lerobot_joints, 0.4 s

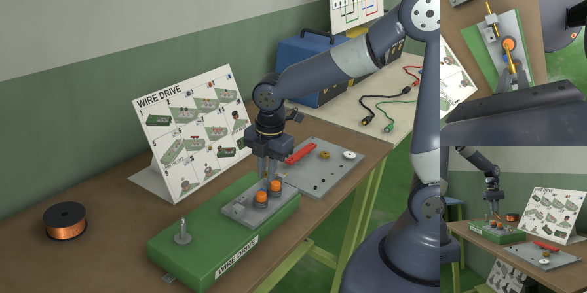R joints -15 22 101 -6 58 106, 424 76 150, 0 -9 -100, -100 -2 0, 16. Torso joints 530. Base. Camera -40 824 719, 55 -67 -49, -76 -65 4
{"j1.pos": -14.5, "j2.pos": 22.4, "j3.pos": 101.1, "j4.pos": -5.7, "j5.pos": 57.8, "j6.pos": 106.4, "grip.pos": 15, "t1.pos": 530.0, "forward.pos": 0.0, "left.pos": 0.0, "turn_left.pos": 0.0}

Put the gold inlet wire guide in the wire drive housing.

{"j1.pos": -32.9, "j2.pos": 32.8, "j3.pos": 89.4, "j4.pos": -19.4, "j5.pos": 70.5, "j6.pos": 130.5, "grip.pos": 0, "t1.pos": 530.0, "forward.pos": 0.1, "left.pos": 0.1, "turn_left.pos": 0.0}
